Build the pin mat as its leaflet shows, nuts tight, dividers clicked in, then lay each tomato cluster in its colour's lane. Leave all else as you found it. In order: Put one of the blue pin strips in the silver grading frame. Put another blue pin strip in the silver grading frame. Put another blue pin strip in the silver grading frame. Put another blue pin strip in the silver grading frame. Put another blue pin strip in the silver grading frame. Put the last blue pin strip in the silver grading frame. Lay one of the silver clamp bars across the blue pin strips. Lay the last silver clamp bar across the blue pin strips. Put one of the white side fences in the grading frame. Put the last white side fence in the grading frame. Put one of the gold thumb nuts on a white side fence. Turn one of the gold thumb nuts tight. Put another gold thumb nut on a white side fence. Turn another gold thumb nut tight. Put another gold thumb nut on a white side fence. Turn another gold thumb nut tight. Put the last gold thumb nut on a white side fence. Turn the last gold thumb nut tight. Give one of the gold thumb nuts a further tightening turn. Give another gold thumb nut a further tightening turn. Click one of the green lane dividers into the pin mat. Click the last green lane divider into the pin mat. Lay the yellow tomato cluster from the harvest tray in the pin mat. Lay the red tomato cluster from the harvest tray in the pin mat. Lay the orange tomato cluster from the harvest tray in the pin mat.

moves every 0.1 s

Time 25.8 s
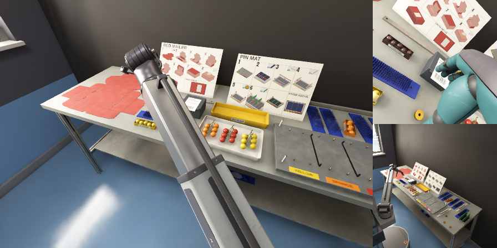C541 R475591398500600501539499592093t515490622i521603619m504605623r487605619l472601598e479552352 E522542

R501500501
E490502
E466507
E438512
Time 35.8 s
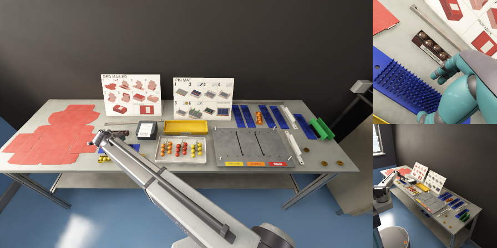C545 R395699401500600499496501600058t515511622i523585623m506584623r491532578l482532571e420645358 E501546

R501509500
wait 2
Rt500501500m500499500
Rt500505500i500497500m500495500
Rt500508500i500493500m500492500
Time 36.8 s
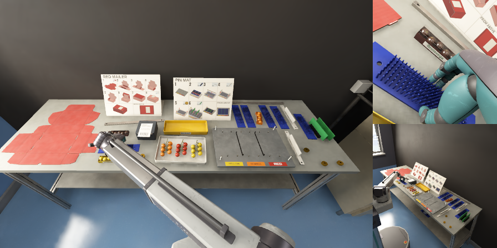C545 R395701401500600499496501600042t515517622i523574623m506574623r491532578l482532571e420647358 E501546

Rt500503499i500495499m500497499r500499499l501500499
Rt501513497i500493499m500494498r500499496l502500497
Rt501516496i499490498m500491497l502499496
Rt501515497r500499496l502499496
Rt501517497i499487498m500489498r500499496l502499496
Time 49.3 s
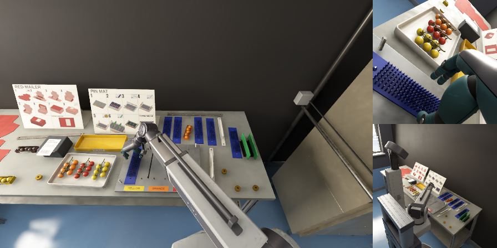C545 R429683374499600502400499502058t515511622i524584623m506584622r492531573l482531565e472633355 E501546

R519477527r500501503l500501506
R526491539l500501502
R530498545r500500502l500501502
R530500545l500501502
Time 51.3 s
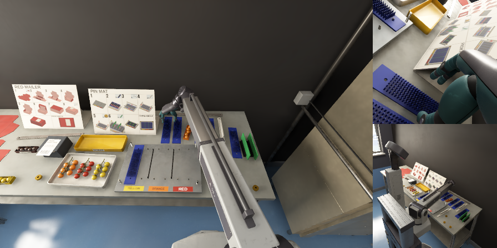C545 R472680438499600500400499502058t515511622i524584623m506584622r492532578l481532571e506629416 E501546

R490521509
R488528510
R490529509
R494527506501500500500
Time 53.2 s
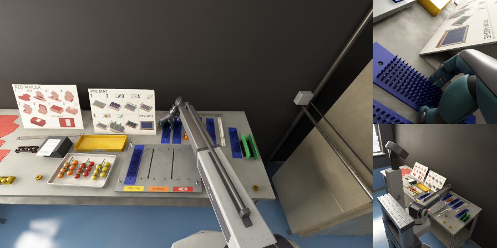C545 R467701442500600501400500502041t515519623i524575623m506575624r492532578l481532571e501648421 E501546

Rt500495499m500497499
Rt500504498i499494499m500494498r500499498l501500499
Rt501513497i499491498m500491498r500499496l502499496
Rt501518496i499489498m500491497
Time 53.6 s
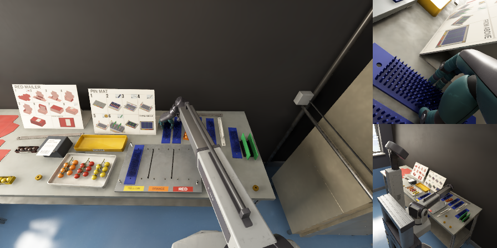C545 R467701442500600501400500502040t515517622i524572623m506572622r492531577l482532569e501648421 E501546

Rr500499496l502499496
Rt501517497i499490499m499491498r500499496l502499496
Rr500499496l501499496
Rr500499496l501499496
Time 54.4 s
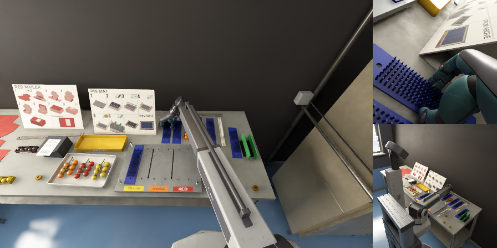C545 R467700442500600501400500502038t515517622i524570623m506571623r492529568l484530559e501647421 E501546

R501477500
R501470500r500500496l500501499
R501466499
R502466495
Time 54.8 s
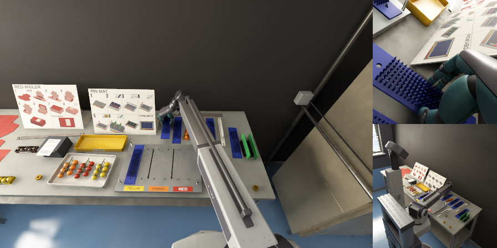C545 R467687441500600501400500502038t515517622i524570623m506571623r492528565l483531557e501637420 E501546

R503469489
R505478475
R507487461
R509494452
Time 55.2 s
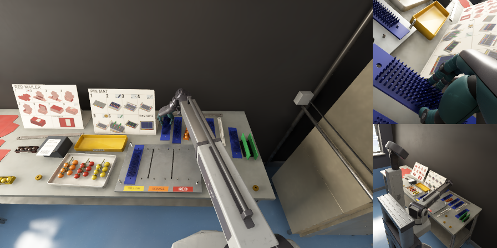C545 R469679431500600501400500502038t515517622i524570623m506570623r492528565l483531557e503628409 E501546

R509498449
R505499449
R500500449
R494500450
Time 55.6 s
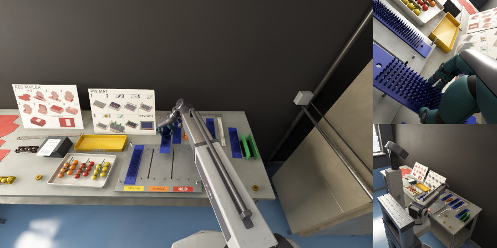C545 R470679405500600501400500502038t515517622i524570623m506570623r492528565l483531557e505628387 E501546

R487500451
R481500454
R476499456
R472499458
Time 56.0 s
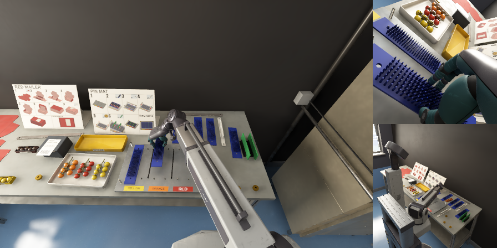C545 R460679385500600501400500502038t515517622i524570623m506570623r492528565l483531557e499628367 E501546

R471501460
R475506466
R481511474
R489517486
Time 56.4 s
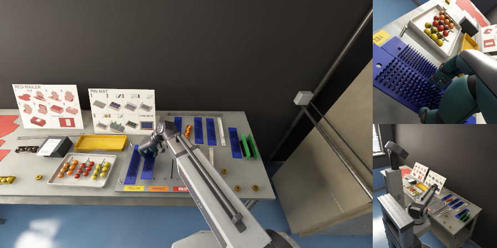C545 R450682372500600501400500502038t515517622i524570623m506570623r492528565l483531557e490630353 E501546

R497519496500500500500
R501512500
hold
R501500501
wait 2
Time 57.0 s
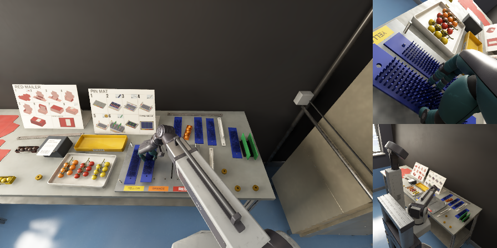C545 R449687371500600501400500502038t515517622i524570623m506570623r492528565l483531557e489634352 E501546

hold
hold
R492500501499500501500
R484501501
R483503501
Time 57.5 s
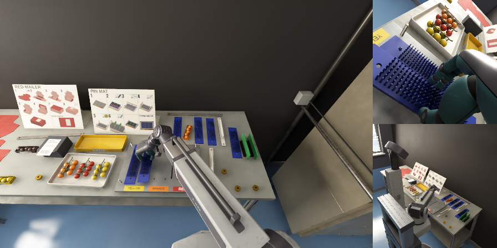C545 R444688371499600500400499502038t515517622i524570623m506570623r492528565l483531557e486635353 E501546

R486505501499500501500
R492508501
R498510501
R501508501
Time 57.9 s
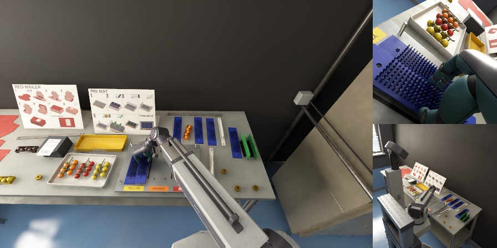C545 R441691371499600499400499502038t515517622i524570623m506570623r492528565l483531557e483638354 E501546

R502507501
R501506501
R501505500
R501503500
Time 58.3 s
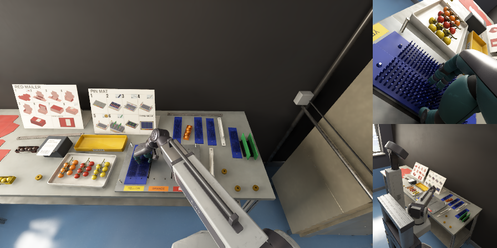C545 R441694371499600499400499502038t515517622i524570623m506570623r492528565l483531557e483640354 E501546

hold
hold
R502500501t500509498i499495499m500496499
R504500501t500501500i500501500m500501500r500500499
R505500501t500499500r500500499
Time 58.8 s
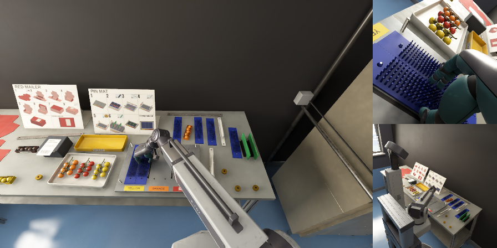C545 R441694371498600499400498502039t515517622i524572623m506572623r492528565l483531557e483641354 E501546

Rr499500500
R503500501t500498500i500499500m500499500r499500500
Rt500498500i500499500m500499500r500500499
Rt500495500i500503500m500503500r500500501
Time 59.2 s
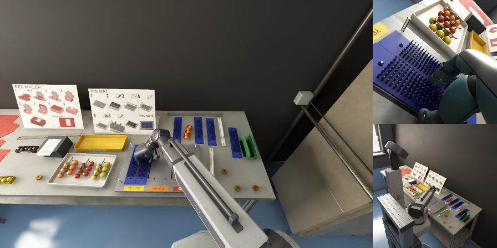C545 R442694371498600499400498502044t515515622i524575623m506574623r492528565l483531557e484641354 E501546

Rt500498500i500506499m500505499r500500504l500501504
R502498501t500501500r500500505l499501505
R501487501t500499500i500505499m500507499r499502508l500500508
R502474502t500496500i500505500m500510500l500500504
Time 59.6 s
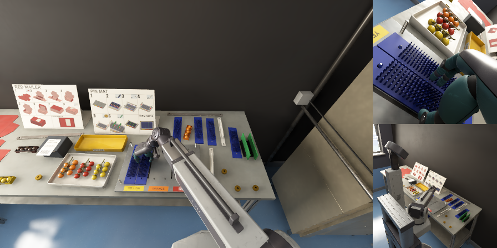C545 R442692371499600499400499502051t515514622i524580622m506580622r492529571l482531562e484639354 E501546

R506467508t500496500m500506500r499502505l500500506
R512467516t500498500m500501500r500501503l500501506
R521478529r500501503l500500504
R529491540l500501502
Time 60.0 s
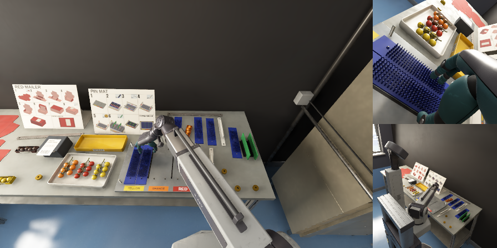C545 R449679380498600499400498502059t515511622i524584623m506584622r491531577l482531569e488628360 E501546

R532498545l500501502
R533500545
R533501545
R533501545501500499500
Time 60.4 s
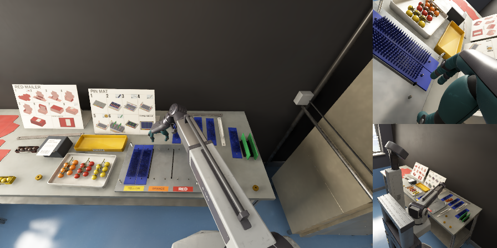C545 R464679400498600499400498502059t515511622i524584623m506584622r491531578l482532570e499628378 E501546

R532500544
R532500544
R533500544
R533500545
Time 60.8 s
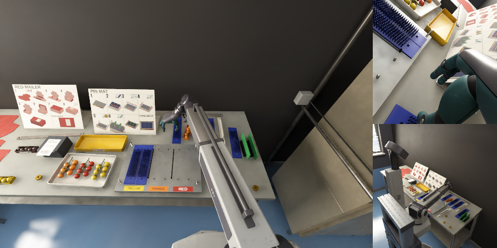C545 R478679419499600500400499502059t515511622i524584623m506584622r491531578l482532570e510628396 E501546

R532500544
R531500542
R525500534
R518500524
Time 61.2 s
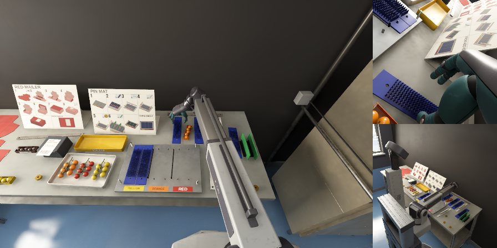C545 R490679435499600500400499502059t515511622i524584623m506584622r491531578l482532570e521629413 E501546

R510500512
hold
hold
hold
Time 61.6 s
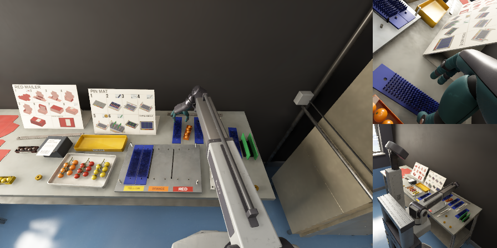C545 R491679437499600500400499502059t515511622i524584623m506584622r491531578l482532570e523629416 E501546

hold
R495510504
R490521508500500499500
R488528510
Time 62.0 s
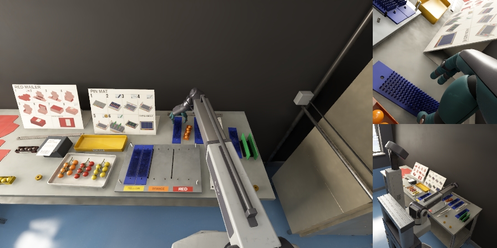C545 R489684439500600500400500502059t515511622i524584623m506584622r491531578l482532570e520632418 E501546

R489530509
R493528505
R497524502
R500521500
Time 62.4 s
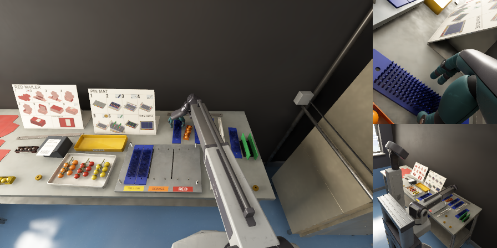C545 R485698441500600500400500502059t515511622i524584623m506584622r491531578l482532570e517643420 E501546

R501518500
R501510500
R501503500
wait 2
Rt500503500i500494500m500497500
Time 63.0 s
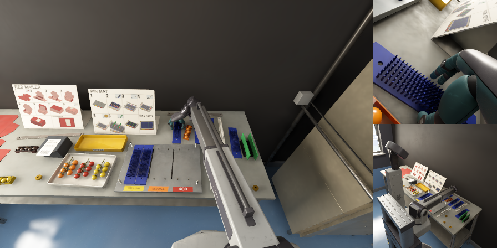C545 R485701441500600500400500502059t515511622i524584623m506584622r491531578l482532570e517648420 E501546

Rt500507500i500491500m500494500
Rt500510500i500488500m500491500
Rt500510500i500495500m500489500
Ri500496500m500491500
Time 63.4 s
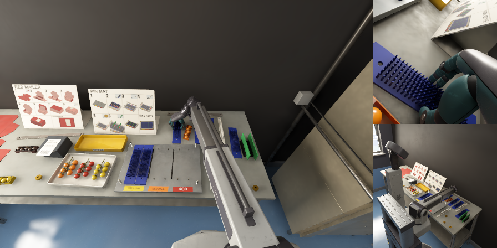C545 R485701441500600500400500502042t515518622i524575623m506575622r491531578l482532570e517648420 E501546

Rt500494500i499501500m500500501
Rt501501499i499496500m500499500l501500500
Rt501509497i499493499m500496498r500499496l501499497
Rt501516496i499490499m500492497l502499496
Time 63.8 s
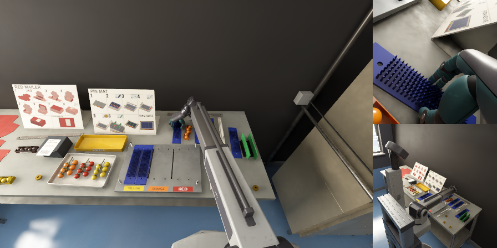C545 R485701441500600500400500502041t515518622i524574623m506574623r491531577l482532569e517648420 E501546

Rt501514497r500499496
Rt501516497i499489499m500490498r500499496l502500496
Ri499488498r500499496l501499496
Rt501517496r500499496l501499496
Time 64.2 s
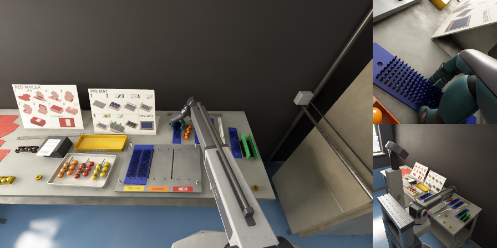C545 R485701441500600500400500502038t515519622i524572623m506572622r492530573l483531564e517648420 E501546

Rr500499496l501499496
Rt501518496i499490498r500499496
R501493500
R501481500r500499496l500501498
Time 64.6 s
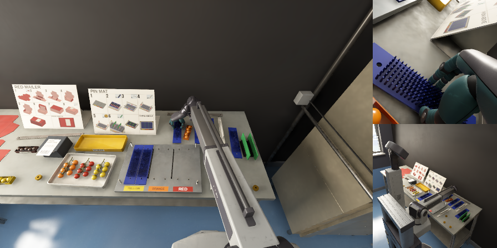C545 R485700441500600500400500502038t515518622i524571623m506572623r492529569l484530559e517647420 E501546

R501470500
R501465500t502518496r500500496
R500465497
R498466490
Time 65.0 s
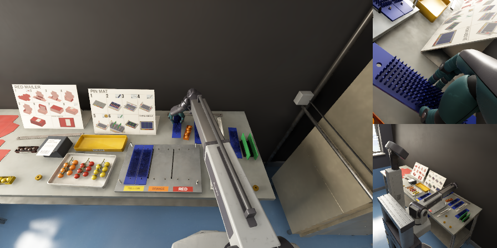C545 R485684440500600500400500502038t515518622i524571623m506572623r492528566l483531557e517634419 E501546

R494474476r500500497l500500499
R490485461
R488494451
R487498447
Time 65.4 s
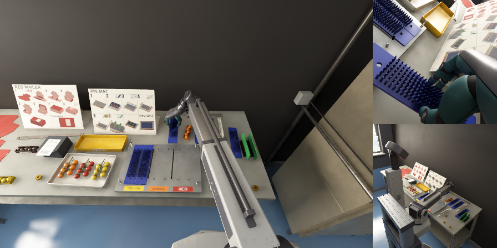C545 R480679422500600501400500502038t515518622i524571623m506572623r492528564l483531556e513628404 E501546

R486499447
R486500447
R487500447
R487499447
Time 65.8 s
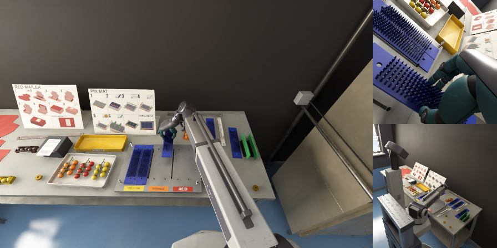C545 R473679399500600501400500502038t515518622i524571623m506572623r492528564l483531556e508628380 E501546

R487499448
R486500447
R487503451
R490507458499500499500
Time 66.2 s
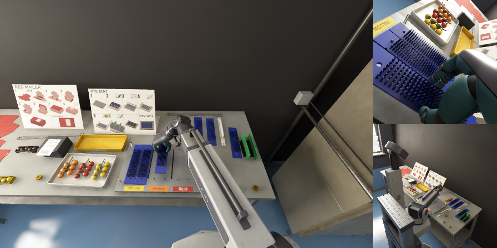C545 R467680379500600501400500502038t515518622i524571623m506572623r492528564l483531556e504628358 E501546

R494514472
R497520487
R500518497
R501508501
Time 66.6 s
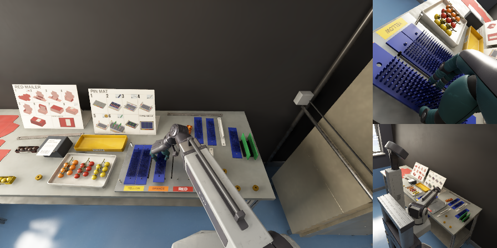C545 R465687370501600500400501502038t515518622i524571623m506572623r492528564l483531556e502633351 E501546

hold
hold
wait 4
R492500501500500501500
R484501501
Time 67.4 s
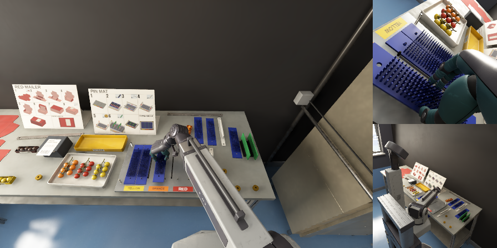C545 R464687371501600500400501502038t515518622i524571623m506572623r492528564l483531556e501634351 E501546

R483504501500500501500
R487506502
R493508501500500501500
R499510501
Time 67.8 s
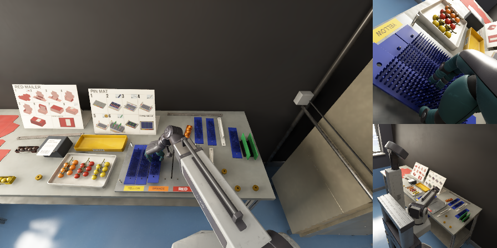C545 R458690371500600500400500502038t515518622i524571623m506572623r492528564l483531556e496636352 E501546

R501509501
R501507501
R501506500
R501505500
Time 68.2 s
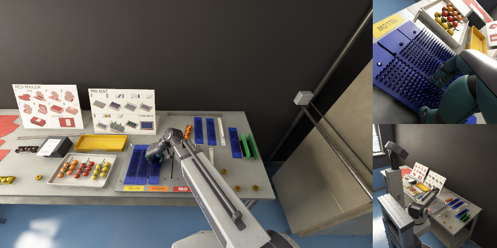C545 R458694371500600500400500502038t515518622i524571623m506571623r492528564l483531556e496640352 E501546

R501503501
hold
hold
hold
R502500500t501509498i500495499m500496499
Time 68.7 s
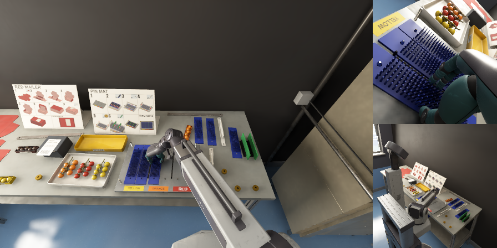C545 R458695371500600500400500502038t515518622i524571623m506571623r492528564l483531556e496640352 E501546

R503500500t501500500i500501500m500499500r500500501
R504499501t500499500m500501500r500500499
Rr500500499
R503500501t500499500i500499500m500500499r500500499
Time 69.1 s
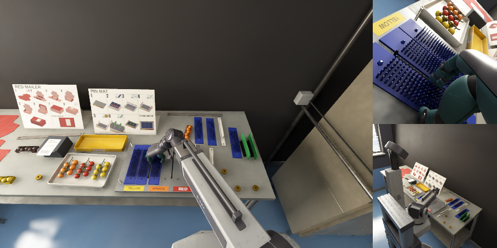C545 R458695371500600500400500502042t515517622i524574623m506575623r492528564l483531556e497640352 E501546

Rt500498500i499500500
Rt500496500i500502500m500502500
Rt500498500m500502500
R501498500i500501500
